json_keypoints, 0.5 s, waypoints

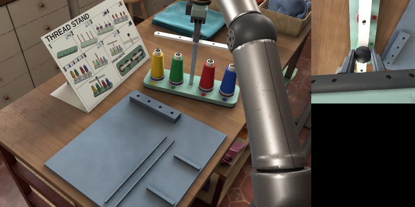R 518 -484 241, 0 0 -100, -41 91 0, 31. Base. Camera 103 335 762, 42 -60 -68, -81 -59 1
{"arm": {"points": [517.7, -483.4, 360.6, 528.4, -507.0, 240.7, 507.2, -460.5, 240.5]}, "base": [0.0, 0.0, 0.000]}

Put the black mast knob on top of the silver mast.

{"arm": {"points": [517.1, -483.3, 357.5, 504.7, -499.4, 237.5, 528.9, -466.0, 237.6]}, "base": [0.0, -0.2, 0.000]}
